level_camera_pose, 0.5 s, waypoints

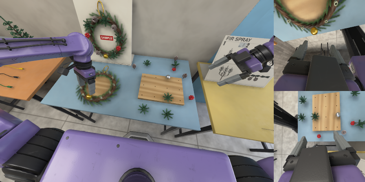R 381 334 293, -57 82 1, 2 0 100, 94. L -264 404 263, -23 92 -32, 79 -2 -61, 78. Base. Camera 569, 0 86 52, 100 0 0
R595584323443582501502500600094 L434601316477592468579498439078 B500500500

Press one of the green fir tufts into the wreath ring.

L482599305491599491561498421084
